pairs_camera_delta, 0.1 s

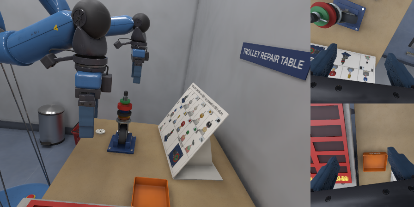R -153 42 499, -12 94 33, -17 -35 92, 94. L -85 -113 932, -12 94 33, -17 -35 92, 94. Base. Camera 499, 12 -94 -33

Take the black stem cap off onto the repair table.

R: position x=+0 y=-1 z=+1 rotation rx=-0.1 ry=+0.0 rz=+0.0 | L: position x=+0 y=+0 z=+2 rotation rx=-0.1 ry=+0.0 rz=+0.0 | base forward=+20 left=-46 turn_left=+1.2
